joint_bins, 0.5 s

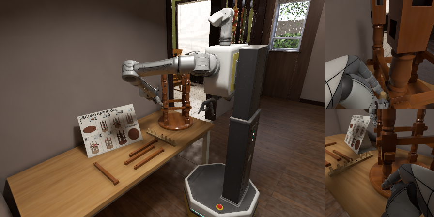R joints -13 71 -60 126 -21 -10 94, 254 -199 739, -20 54 -82, 94 35 0, 73, tips 9 -10 133, 16 110 135, 6 47 80, -11 43 72. L joints 76 49 -109 107 77 -2 44, 552 21 828, -38 -43 -82, -72 69 -3, 0, tips 17 -40 134, 17 -64 135, 7 -48 68, -11 -47 60. Torso joints 729. Base. Camera -406 1141 1411, 60 -70 -39, -77 -63 -4

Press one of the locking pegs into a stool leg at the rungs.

128 128 128 128 128 128 128 179 128 128 128 128 128 128 128 128 128 128 128 128 126 129 130 128 126 130 126 0 128 128 128 128 128 128 128 128 128 128 128 128 128 128 128 128
